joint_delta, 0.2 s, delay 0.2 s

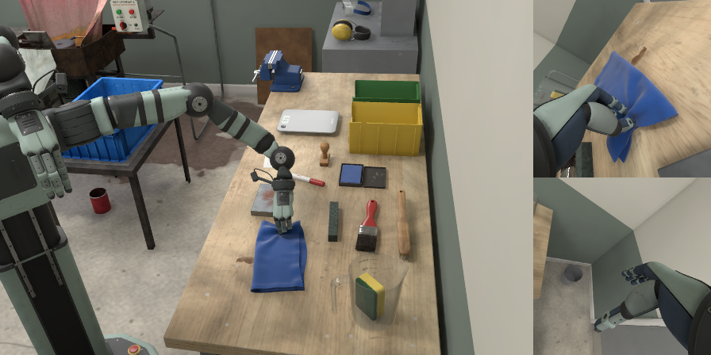R joints 158 -16 65 63 74 -42 -13, 455 91 492, 0 0 -100, 100 0 0, 81, tips 13 -10 103, 18 89 104, 3 90 105, -11 90 102. L joints 109 76 -8 56 -36 -46 -86, 343 608 16, 1 1 -100, -81 59 0, 0, tips 13 -28 104, 14 -45 105, 5 -37 59, -8 -34 53. Torso joints 836. Camera 1294 11 980, -71 42 -57, 55 83 -7

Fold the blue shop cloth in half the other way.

R500500499499500499499500 L556484431522484513517499t502481493i503520491m500500495r500500496
